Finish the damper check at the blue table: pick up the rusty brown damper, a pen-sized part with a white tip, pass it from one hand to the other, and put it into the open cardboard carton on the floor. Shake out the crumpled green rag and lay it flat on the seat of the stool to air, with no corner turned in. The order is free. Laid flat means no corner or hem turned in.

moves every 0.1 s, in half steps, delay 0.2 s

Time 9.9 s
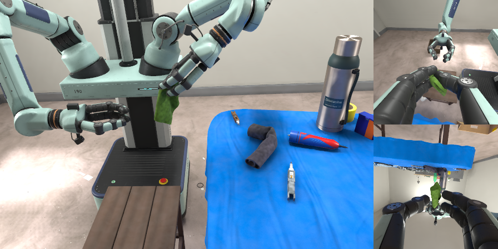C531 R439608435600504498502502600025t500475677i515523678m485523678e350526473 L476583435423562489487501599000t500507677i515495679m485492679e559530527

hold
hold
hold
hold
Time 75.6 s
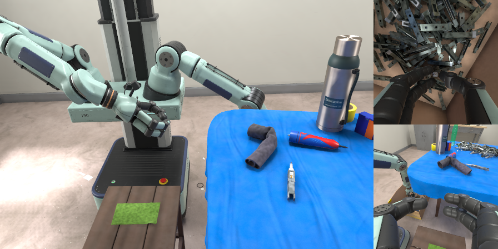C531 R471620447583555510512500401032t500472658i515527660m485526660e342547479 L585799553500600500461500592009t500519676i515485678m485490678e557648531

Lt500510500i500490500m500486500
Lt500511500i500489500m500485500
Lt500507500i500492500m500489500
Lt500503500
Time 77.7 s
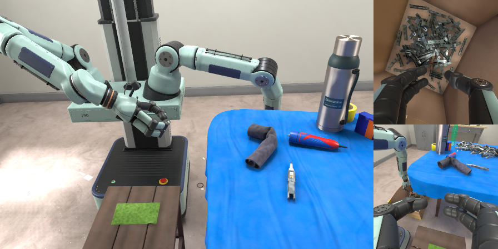C531 R471620447583555510512500401032t500472658i515527660m485526660e342547479 L583763553491600496461501592038t500531676i515470678m485471678e567614528

L492396501495500515500e494420485
L492398501495500515500e492422490
L493404503497500514500e491428493
L493414503496500512500e492442495
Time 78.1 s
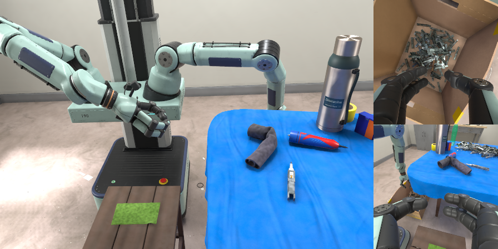C531 R471620447583555510512500401032t500472658i515527660m485526660e342547479 L581741553483598492461501592038t500531676i515470678m485471678e567596526

L496432501495500510500e493456498
L496452501497500508500e494468500
L498476501e496484500
L500492500e499500498
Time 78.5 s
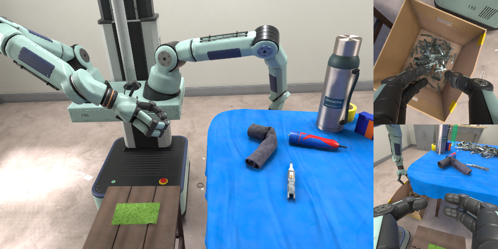C531 R471620447583555510512500401032t500472658i515527660m485526660e342547479 L579724553476597489461501592038t500531676i515470678m485471678e565582525

L500500500501500502500e500500500
hold
hold
hold
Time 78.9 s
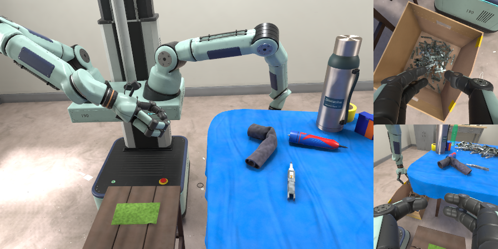C531 R471620447583555510512500401032t500472658i515527660m485526660e342547479 L579722553475596489461500592038t500531676i515470678m485471678e565580525

hold
hold
hold
hold
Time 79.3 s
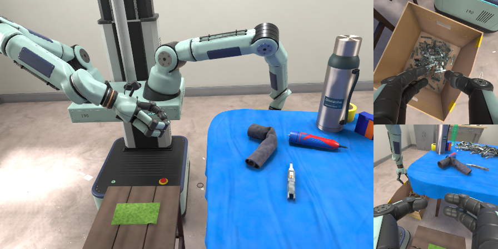C531 R471620447583555510512500401032t500472658i515527660m485526660e342547479 L579722553475596489461500592038t500531676i515470678m485471678e565580525

hold
hold
hold
hold
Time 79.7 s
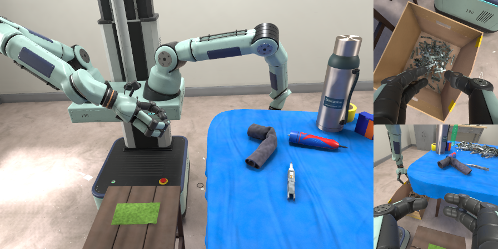C531 R471620447583555510512500401032t500472658i515527660m485526660e342547479 L579722553475596489461500592038t500531676i515470678m485471678e565580525

done
